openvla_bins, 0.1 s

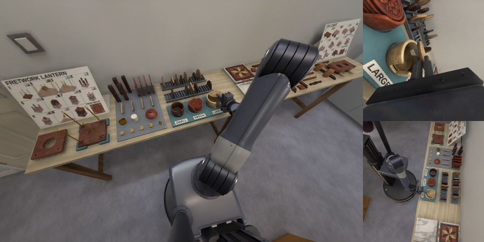R 237 -162 789, -30 -56 77, -11 -78 -62, 8. Base. Head -12 57. Camera 1486, 0 -54 -84

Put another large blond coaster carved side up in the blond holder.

128 129 129 128 128 128 0 128 128 128 128 128
